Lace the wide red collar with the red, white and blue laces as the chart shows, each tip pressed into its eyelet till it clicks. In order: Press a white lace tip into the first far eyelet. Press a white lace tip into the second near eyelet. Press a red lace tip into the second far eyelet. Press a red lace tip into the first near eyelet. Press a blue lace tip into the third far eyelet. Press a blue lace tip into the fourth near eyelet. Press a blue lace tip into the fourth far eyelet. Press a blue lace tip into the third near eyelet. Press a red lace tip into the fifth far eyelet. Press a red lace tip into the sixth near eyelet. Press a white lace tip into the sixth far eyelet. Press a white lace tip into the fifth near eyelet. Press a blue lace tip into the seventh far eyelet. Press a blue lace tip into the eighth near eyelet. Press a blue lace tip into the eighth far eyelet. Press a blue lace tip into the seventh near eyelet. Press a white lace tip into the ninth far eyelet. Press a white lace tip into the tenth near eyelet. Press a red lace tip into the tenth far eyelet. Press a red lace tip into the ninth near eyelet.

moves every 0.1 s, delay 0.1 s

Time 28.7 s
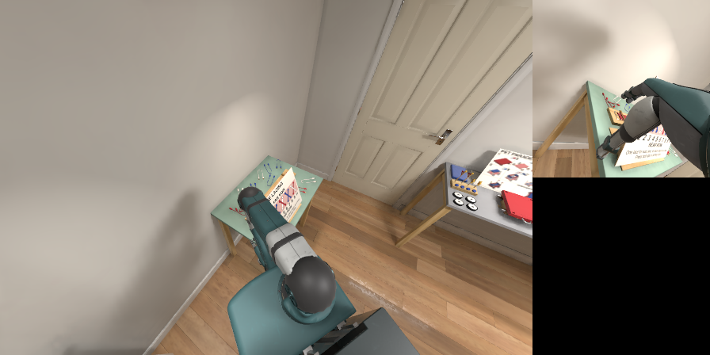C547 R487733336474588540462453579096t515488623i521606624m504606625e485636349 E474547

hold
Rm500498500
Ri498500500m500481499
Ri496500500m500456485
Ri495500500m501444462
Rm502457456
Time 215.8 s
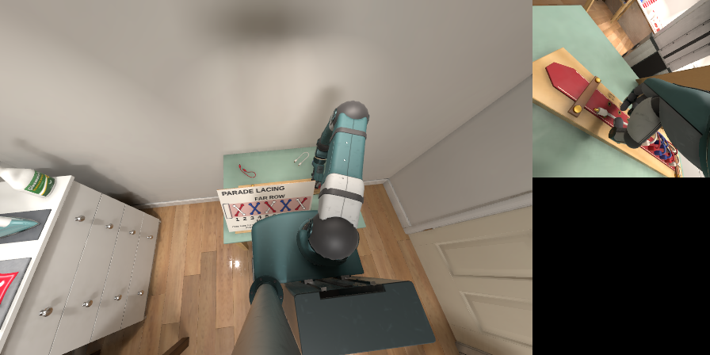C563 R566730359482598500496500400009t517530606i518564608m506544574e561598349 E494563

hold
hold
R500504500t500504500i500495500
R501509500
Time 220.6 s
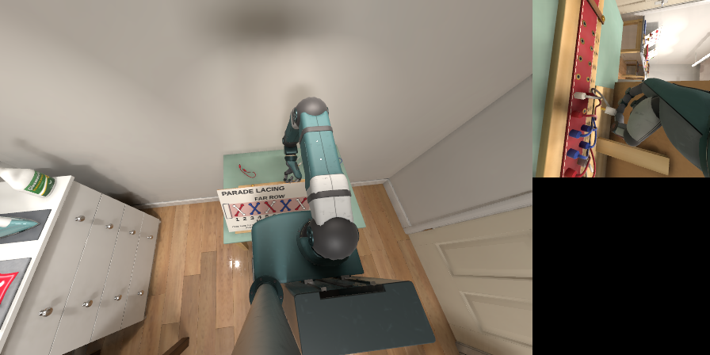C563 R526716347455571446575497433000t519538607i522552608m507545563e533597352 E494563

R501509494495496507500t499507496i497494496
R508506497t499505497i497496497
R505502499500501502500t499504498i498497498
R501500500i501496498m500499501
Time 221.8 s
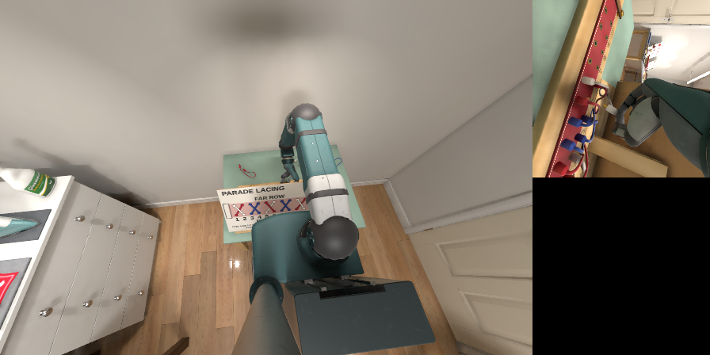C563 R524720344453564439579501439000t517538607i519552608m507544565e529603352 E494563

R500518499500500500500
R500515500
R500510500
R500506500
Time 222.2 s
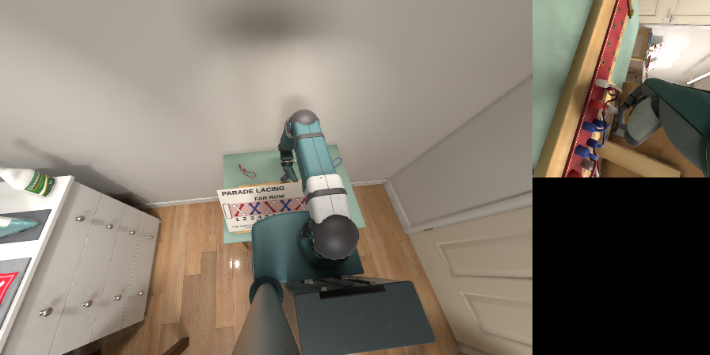C563 R524726344453564439580501439000t517538607i519552608m507544565e529609352 E494563

R500504500
R500503500
R500503500
R500502500
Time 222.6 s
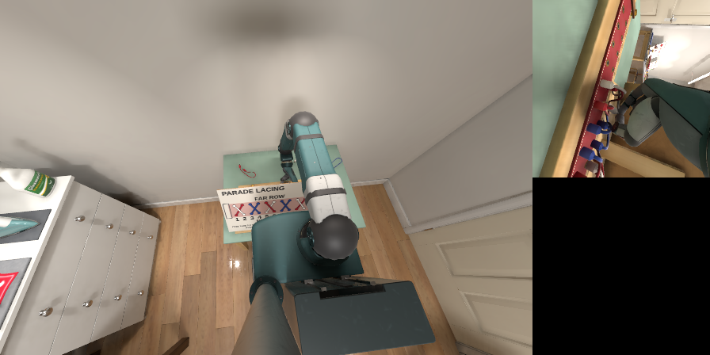C563 R524728344453564439580501439000t517538607i519552608m507544565e529611353 E494563

R500502500
hold
hold
R502501502500501500500t501505497i501495497
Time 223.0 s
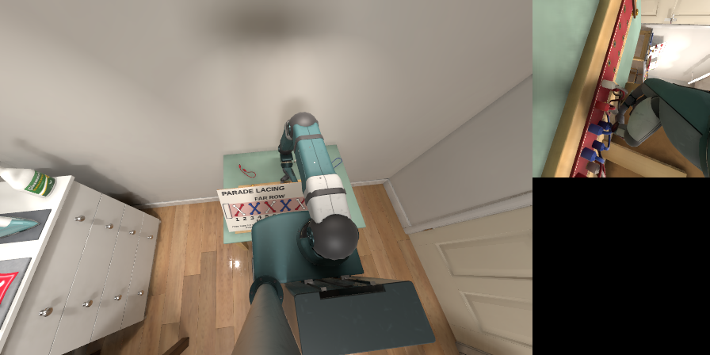C563 R524729344453564439580501439000t517538607i519552608m507544565e529612353 E494563

R504501504t501506497m500500499
R505501505500502500500i501494496
R505502505500502500500t501507496i501493496
Rt501508496m500501499
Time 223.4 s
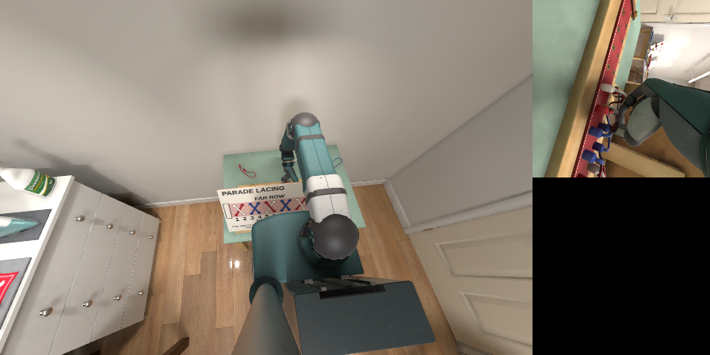C563 R526728345452564440578501438000t517538607i519552608m507544564e531612353 E494563

R501504501i501492496
R500505500
R499506499
R500507499
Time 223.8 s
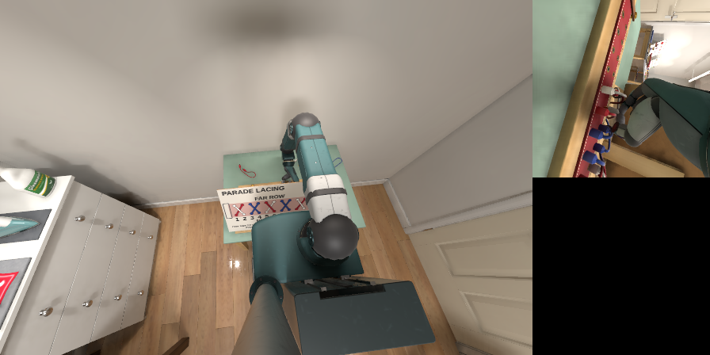C563 R526729346452564440578501437000t517538606i519552608m507545563e531613353 E494563

R501507499i502492495
R501508500
R500508501
hold
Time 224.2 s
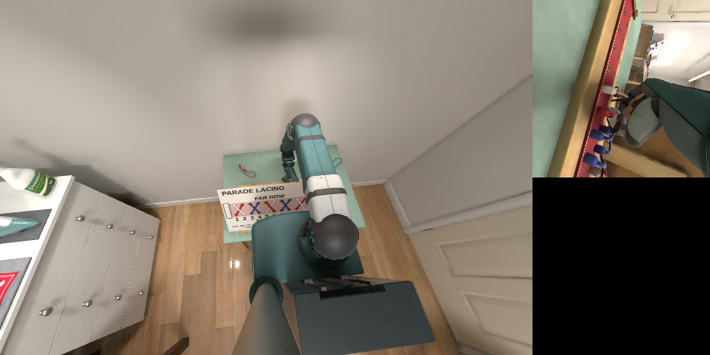C563 R526729345452564440578500437000t515539605i522553608m507545563e531613354 E494563

hold
R500507504
hold
hold
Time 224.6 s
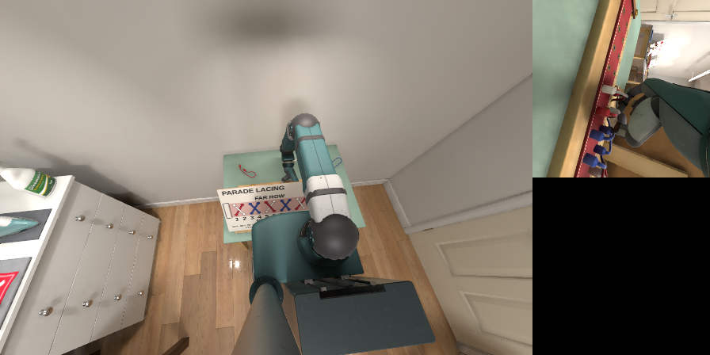C563 R526729345452564440578500437000t515540605i522552608m507545563e531613354 E494563

R500504504
R500498503
R498483501499499501500
R496468498499498501500
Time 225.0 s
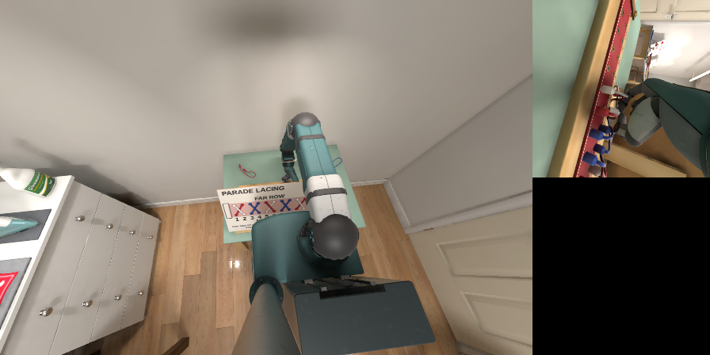C563 R526728345452564441578500437000t516540605i522552608m507545563e531612353 E494563

R496471496t503504499i498495497m500500499
R497485497t503505498i498494496
R498496499499499500500i499493496
Rt503503499i500495497
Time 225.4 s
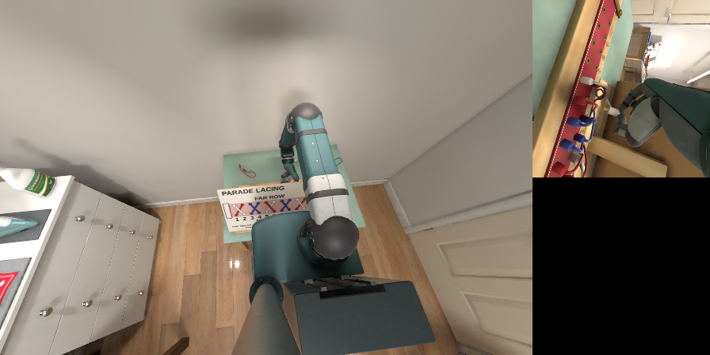C563 R524719344453564439579501439000t515540605i520552608m507545562e529602352 E494563

Rt503502499i500496498m500500501
Rm500499502
Rt503503499
hold
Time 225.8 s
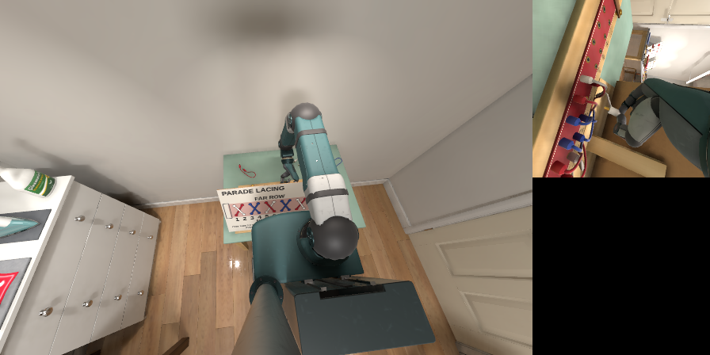C563 R524719344453564439580500439000t515539606i519552608m507545563e529602352 E494563

Rm500500501
R501500500
R503501499495499504500
R505503497488497509500
R506504497486497510500
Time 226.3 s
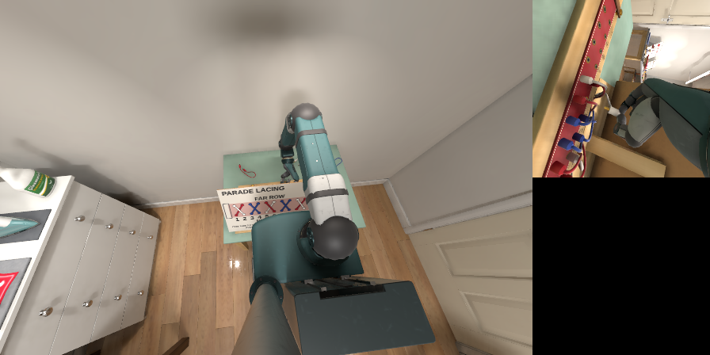C563 R525719344452561437580500440000t515539606i519552608m507544565e530604352 E494563

R505504497488498509500
R503502498493499506500
hold
hold
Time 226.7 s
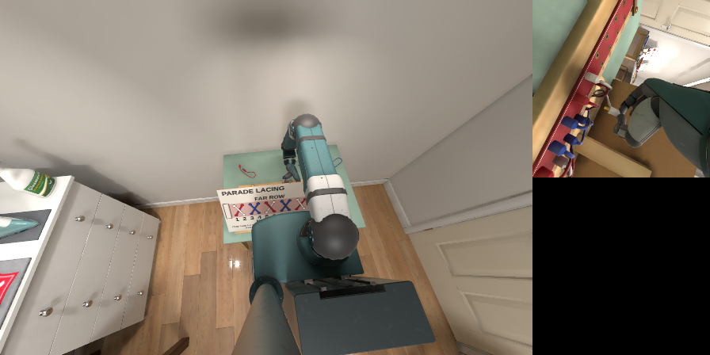C563 R526719342448544427582501442000t515539606i519552608m507544565e532614353 E494563

R500505499
R500510498
R500516498
R500518500
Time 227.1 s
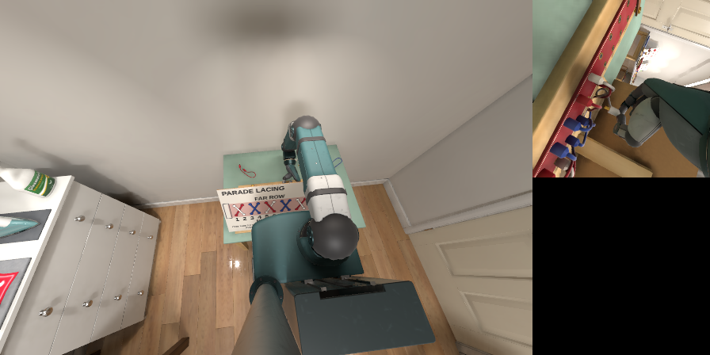C563 R526721342448543426582501442000t515539606i519552608m507544565e533617353 E494563

R501516500
R501510500
R500506500
R500504500
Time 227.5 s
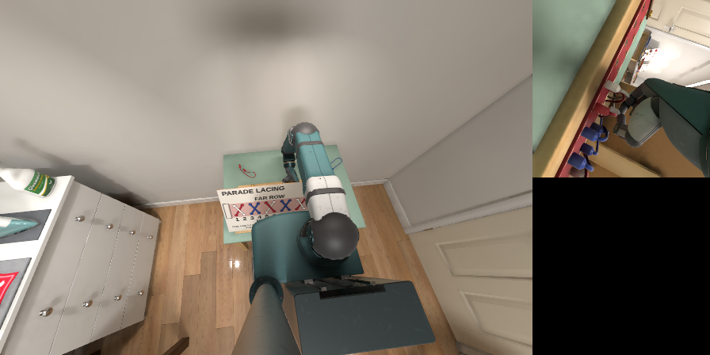C563 R526727342448543427582501442000t515539606i519552608m507544565e533623352 E494563

R500503500
R500503500
R500503500
R500503501t503504498i501495497
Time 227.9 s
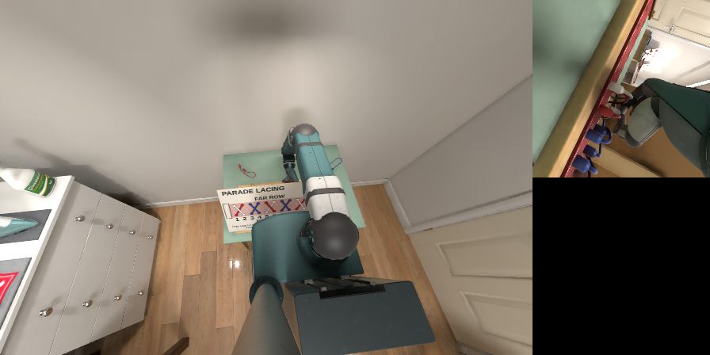C563 R526729341448543427582501442000t515539606i519552608m507544565e533624352 E494563

Rt503505498m500500499
Rt503506498i501494496
R500503503t504507497i502493495
R500503505i502492495m500501499
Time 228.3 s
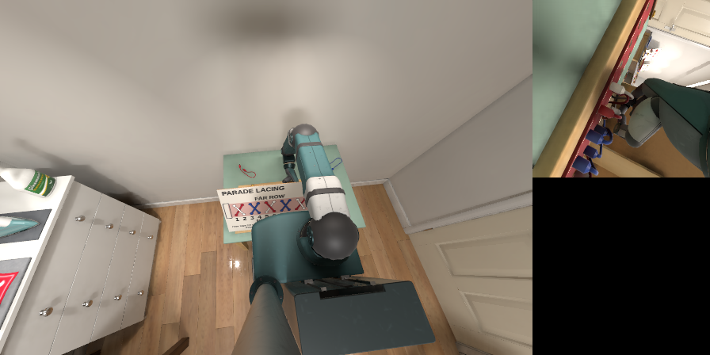C563 R526729342448543427582501442000t515539606i519552608m507544564e533624352 E494563

R500502506
R500503507
R500503507i497493496
R500503507
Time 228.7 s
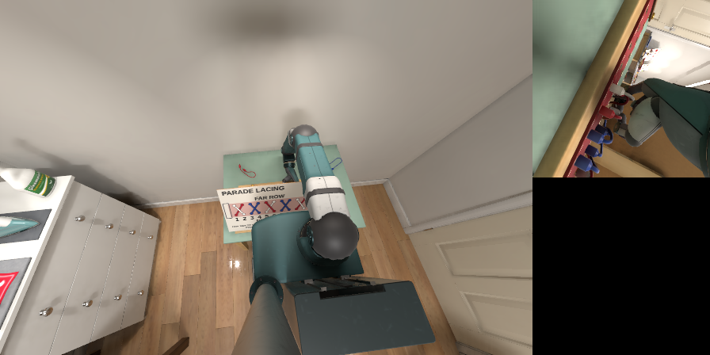C563 R526729343448543427581501442000t516540605i524552608m507545563e533625352 E494563

R499502505
hold
hold
hold
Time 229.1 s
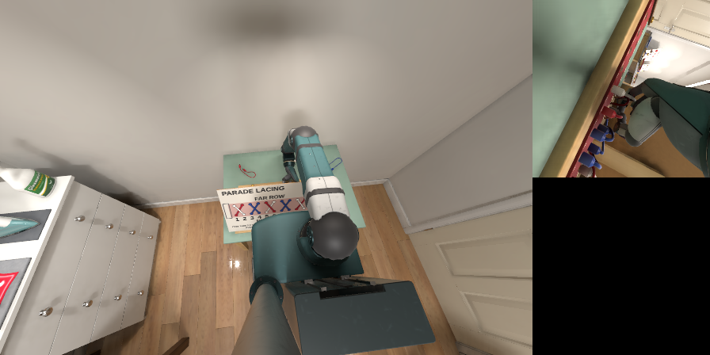C563 R526729345448543427581501442000t516541605i521552608m507545563e533627352 E494563

Ri499493495
hold
hold
hold
